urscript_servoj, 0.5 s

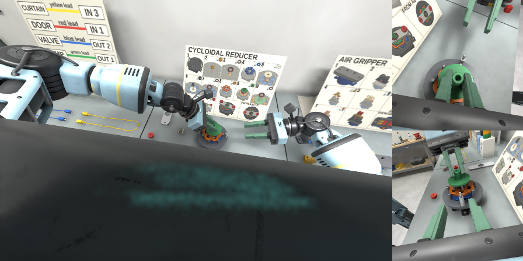R joints 33 44 -37 96 -64 66 -78, 400 -139 968, -5 94 -34, 100 6 0, 40. L joints 93 33 -110 110 -99 27 -3, 402 -5 967, 11 -67 -73, -99 -16 0, 19. Torso joints 519. Base. Camera 77 12 1429, 53 9 -84, 17 -99 0
servoj([0.5717, 0.7652, -0.6385, 1.6814, -1.1125, 1.1490, -1.3528]) # right
rq_move(163) # right
servoj([1.6200, 0.5829, -1.9220, 1.9167, -1.7315, 0.4747, -0.0542]) # left
rq_move(211) # left
set_torso([0.519])
set_base([0.000, 0.000, 0.0000])

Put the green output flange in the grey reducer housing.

servoj([0.5710, 0.7655, -0.6383, 1.6822, -1.1125, 1.1487, -1.3527]) # right
servoj([1.5628, 0.5694, -1.8391, 1.7906, -1.3127, 0.5982, -0.6512]) # left
rq_move(255) # left
